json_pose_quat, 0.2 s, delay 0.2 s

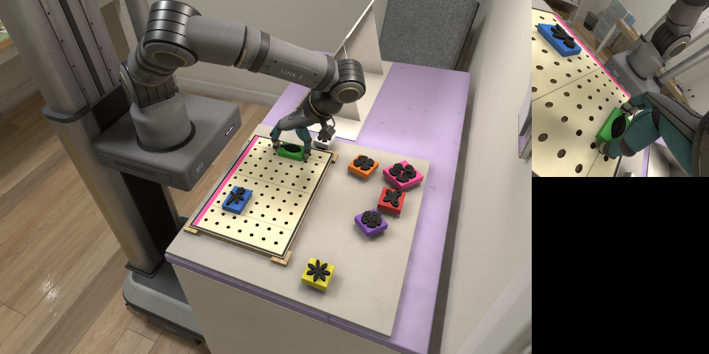R 393 27 38, 0 0 -100, -100 0 0, 53, tips 13 7 105, 18 72 105, 4 73 105. Camera 645 -577 608, -34 62 -70, 91 41 -7
{"arm": {"position": [0.393, 0.027, 0.038], "rotation": [0.001, -0.708, 0.706, 0.000], "gripper": 0.053, "thumb": [0.013, 0.007, 0.105], "index": [0.018, 0.072, 0.105], "middle": [0.004, 0.073, 0.105]}}

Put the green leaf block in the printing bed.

{"arm": {"position": [0.394, 0.027, 0.038], "gripper": 0.059, "thumb": [0.013, 0.004, 0.105], "index": [0.018, 0.076, 0.105], "middle": [0.004, 0.076, 0.105]}}
